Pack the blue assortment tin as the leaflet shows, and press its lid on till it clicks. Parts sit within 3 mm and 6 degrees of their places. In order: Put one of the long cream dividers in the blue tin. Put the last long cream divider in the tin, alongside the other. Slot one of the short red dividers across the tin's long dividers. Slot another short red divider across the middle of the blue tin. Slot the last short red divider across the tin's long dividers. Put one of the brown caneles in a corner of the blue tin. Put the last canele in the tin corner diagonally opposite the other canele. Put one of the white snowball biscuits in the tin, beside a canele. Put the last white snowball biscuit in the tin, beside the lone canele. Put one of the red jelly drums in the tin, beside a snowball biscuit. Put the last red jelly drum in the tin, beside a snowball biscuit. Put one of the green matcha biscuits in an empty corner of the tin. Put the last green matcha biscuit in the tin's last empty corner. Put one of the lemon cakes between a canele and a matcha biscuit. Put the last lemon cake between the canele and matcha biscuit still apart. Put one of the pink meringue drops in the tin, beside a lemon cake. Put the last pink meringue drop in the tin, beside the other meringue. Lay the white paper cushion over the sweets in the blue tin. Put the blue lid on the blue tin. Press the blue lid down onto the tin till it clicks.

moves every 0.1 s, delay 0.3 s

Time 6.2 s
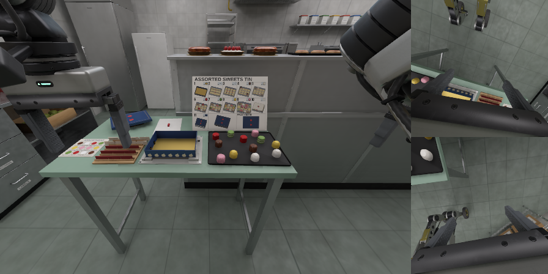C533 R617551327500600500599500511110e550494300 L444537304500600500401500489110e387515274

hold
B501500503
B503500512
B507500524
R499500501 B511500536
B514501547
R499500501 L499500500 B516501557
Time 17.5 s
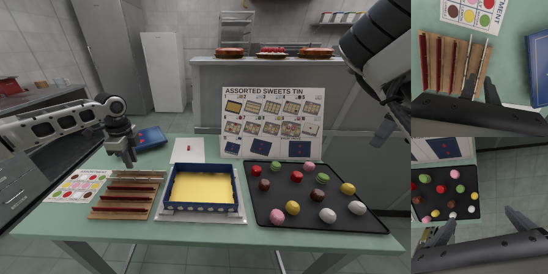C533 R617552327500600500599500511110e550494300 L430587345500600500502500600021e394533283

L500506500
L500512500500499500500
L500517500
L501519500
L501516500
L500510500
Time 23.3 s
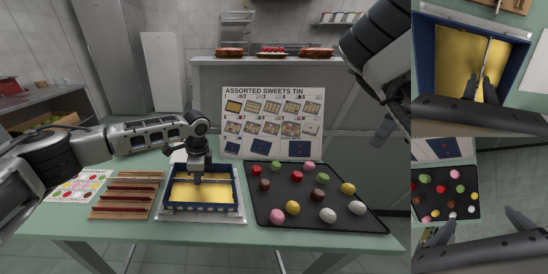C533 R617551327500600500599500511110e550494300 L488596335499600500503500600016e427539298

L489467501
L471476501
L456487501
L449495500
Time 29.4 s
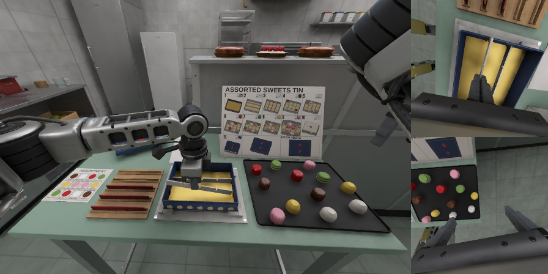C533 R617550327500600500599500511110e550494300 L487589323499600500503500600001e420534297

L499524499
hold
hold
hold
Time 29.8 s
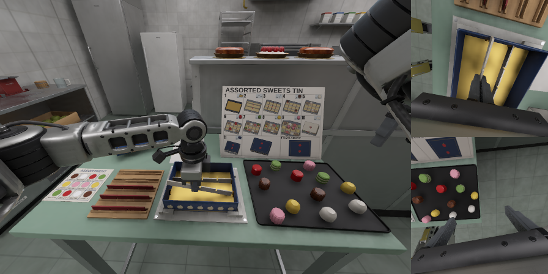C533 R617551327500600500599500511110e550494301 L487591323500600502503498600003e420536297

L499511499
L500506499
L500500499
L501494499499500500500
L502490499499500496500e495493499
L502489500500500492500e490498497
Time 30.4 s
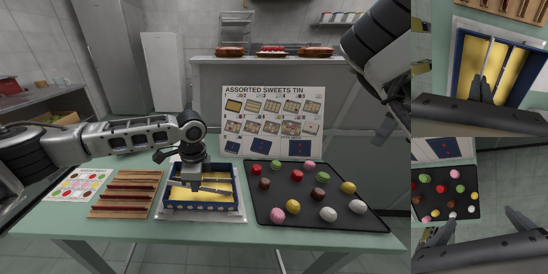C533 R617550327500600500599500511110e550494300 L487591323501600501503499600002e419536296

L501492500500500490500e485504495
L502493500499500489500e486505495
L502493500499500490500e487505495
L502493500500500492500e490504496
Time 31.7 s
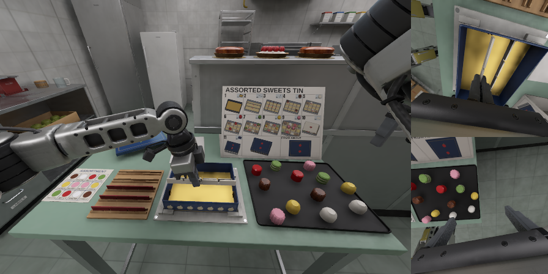C533 R617551327500600500599500511110e550494300 L489584322522598499503500600002e411538293

L500509500
L500512500
L500514500
L500514500
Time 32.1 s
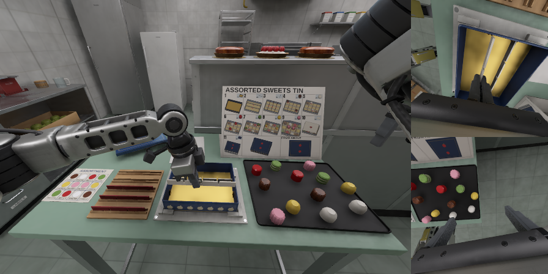C533 R617551327500600500599500511110e550494300 L489586322522598499503500600002e411539293

L500513500
L500511500
L500510500
L500509500
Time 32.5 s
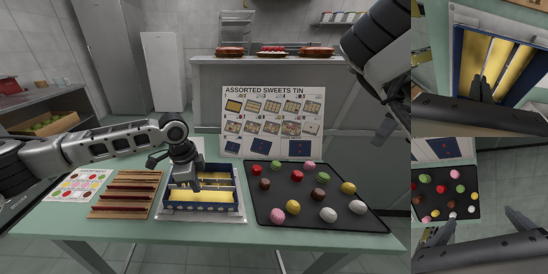C533 R617551327500600500599500511110e550494300 L489592322522598499503500600002e411541293

L500508500
hold
hold
hold
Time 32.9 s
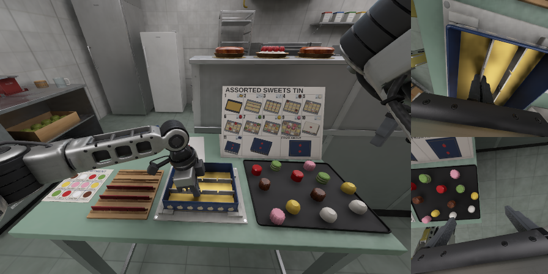C533 R617551327500600500599500511110e550494300 L489596322522598499503500600002e411544292

L501501500500500500515
L501501500500500500514
hold
hold
L500497500
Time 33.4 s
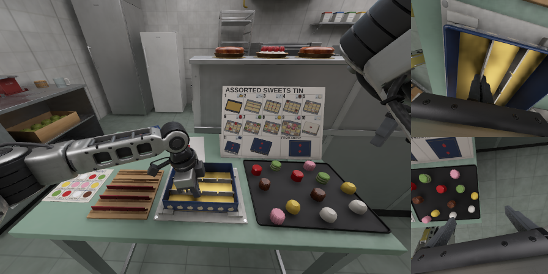C533 R617551327500600500599500511110e550494300 L489597322522598499503500600002e411544292

L500490500
L500477500e499485502
L500463500
L490462501500500501500
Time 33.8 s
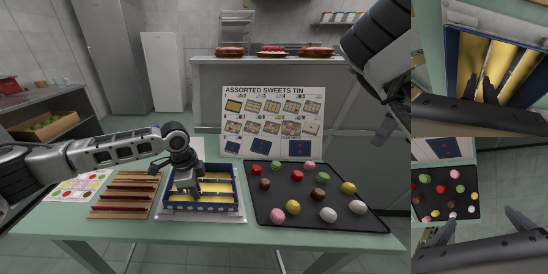C533 R617551327500600500599500511110e550494300 L489596322522598499503500600016e411544292

L473473502500500503500
L458486503500500505500
L451494504500500506500
L448498505499500506506
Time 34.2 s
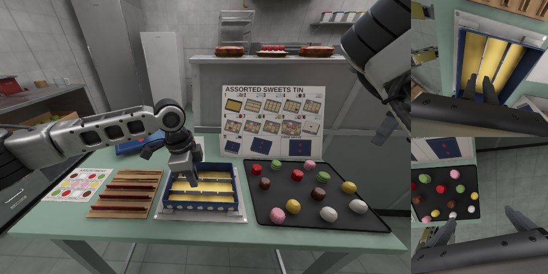C533 R617550327500600500599500511110e550494300 L486582323521598500503500600016e410536293

L447500505499500506500e473495483
L447502506500500507500e475495482
L447504506500499507500e478496482
L451508505500499507500
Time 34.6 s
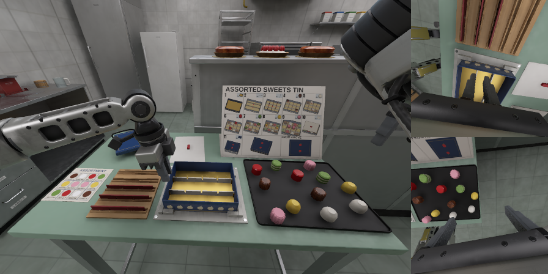C533 R617550327500600500599500511110e550494300 L464579324513599499503500600022e399534287

L456513504500500506500
L466514503500500505500
L478511502
L489507501
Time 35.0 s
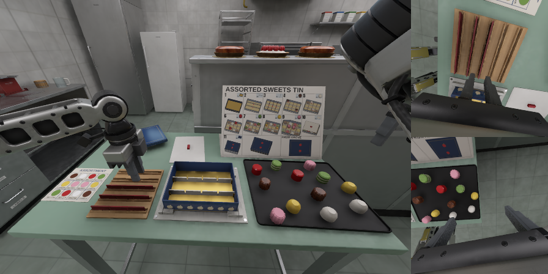C533 R617550327500600500599500511110e550494300 L443582327503600499502501600022e389532279

hold
L499501501
hold
hold
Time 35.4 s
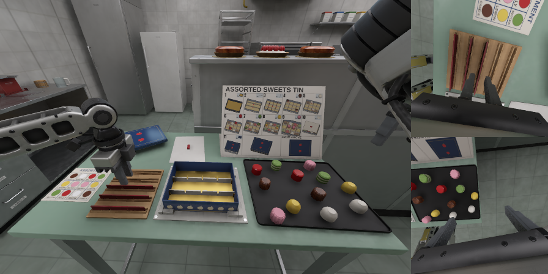C533 R617550327500600500599500511110e550494300 L434586327500600499502501600022e385534275

L500506500
L500512500501500500500
L500517500
L500519499
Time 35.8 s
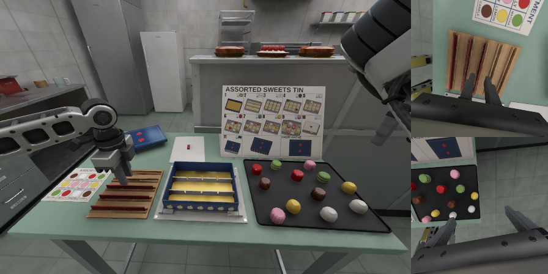C533 R617550327500600500599500511110e550494300 L434586327500600499502501600022e385534275

L500516500
L500510500
hold
hold
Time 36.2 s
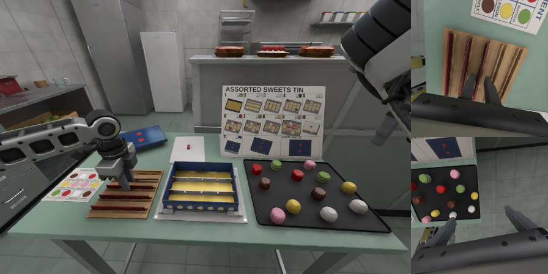C533 R617550327500600500599500511110e550494300 L434593327500600500502500600022e385537274

L500500501500500500478
hold
L500500500
hold
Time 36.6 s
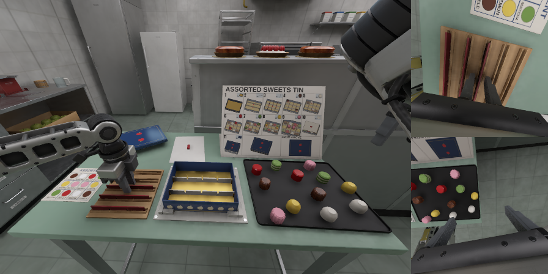C533 R617550327500600500599500511110e550494300 L434595327500600500502500600022e385538274

hold
hold
L500494500
L500486500
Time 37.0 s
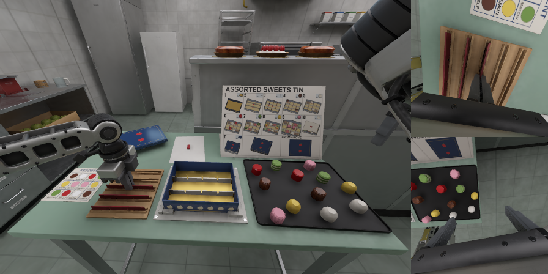C533 R617550327500600500599500511110e550494300 L434595327500600500502500600002e385538274

L501474500
L505465500500498500500e502482504
L518468500500488500500
L533478499500478500500
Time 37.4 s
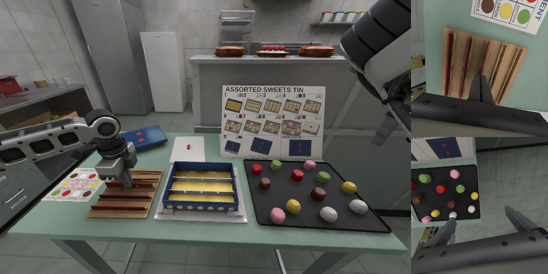C533 R617550327500600500599500511110e550494300 L434591327500600500502500600002e385537274

L543489500499473500500
L545496501499471500500
L545500501500470500500
L545501500500470500500
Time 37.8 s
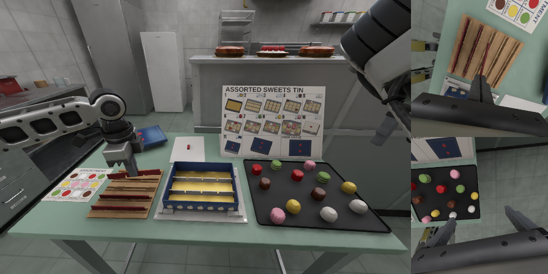C533 R617550327500600500599500511110e550494300 L444579327500600500480499598002e388531278

L546501500500469500500e531496518
L546500500500469500500
L546500500501470500500
L546501500501470499500
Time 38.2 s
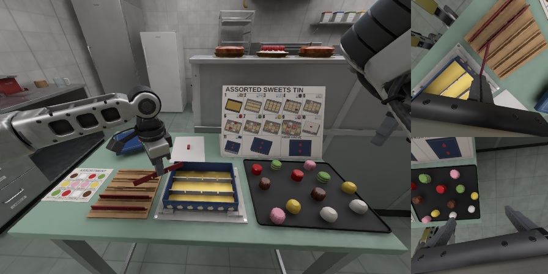C533 R617550327500600500599500511110e550494300 L464579328499600499440500580002e401531288

L546502500500469499500
L545502500500469500500
L543504500500472500500
L539505500500475500500e535500504
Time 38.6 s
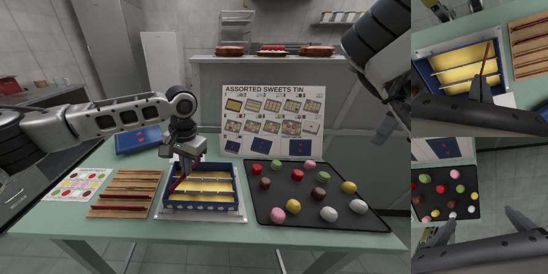C533 R617550327500600500599500511110e550494300 L484579328500600500411500545002e417529295

L529505500501484499500e525499502
L519504501501493499500
L509502501
hold
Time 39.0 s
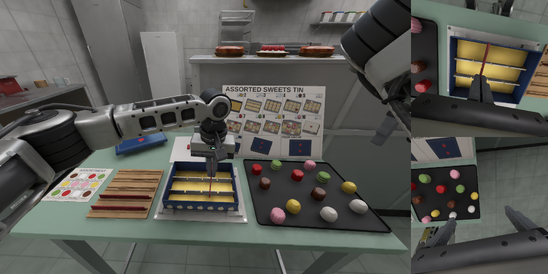C533 R617550327500600500599500511110e550494300 L501581328499600499400499507002e434530299

hold
hold
L500502499
L501504499
L501507499
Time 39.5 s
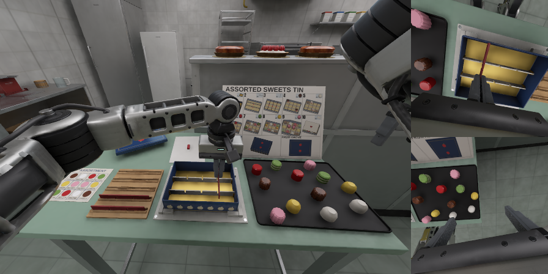C533 R617550327500600500599500511110e550494300 L505582328500600500400500504002e439530299

L500510500
L500515500
L500519499
L500519499
